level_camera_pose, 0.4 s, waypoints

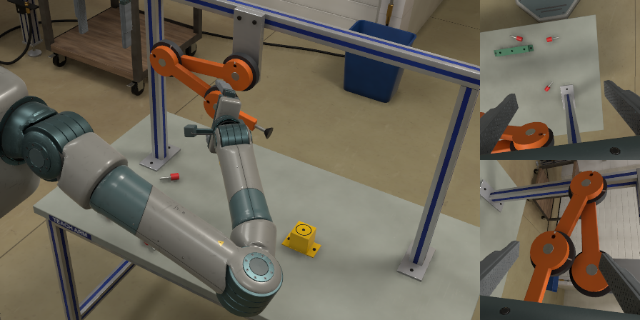R -25 871 1322, -17 30 94, 19 -92 33, 118. L -312 751 1460, 0 100 0, -87 0 49, 128. Camera 1299, 3 61 79, 100 -4 0
R494718581483530594519408533118 L422688615500600500413500549128

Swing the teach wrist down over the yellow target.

R493726589505500600550413498118
